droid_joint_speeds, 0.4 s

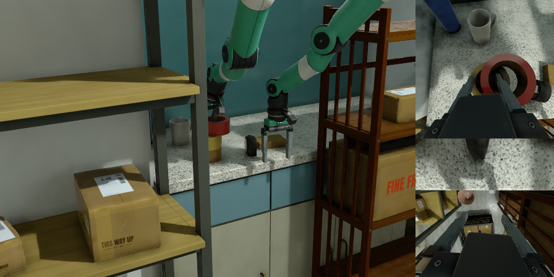R joints -27 35 20 0 -55 27, 335 -31 37, 0 0 -100, 0 -100 0, 80. L joints -7 30 46 -9 -45 17, 522 162 126, 52 5 -85, 9 -100 0, 50. Torso joints 620. Base. Camera -989 732 604, 89 -34 -31, -37 -93 -3

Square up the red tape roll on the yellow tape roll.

[0.00, 0.00, -0.01, 0.00, 0.00, 0.00, 0.00, 0.00, 0.00, 0.00, 0.00, 0.00, 0.00, 0.87, 0.000, 0.000, 0.000, 0.000]
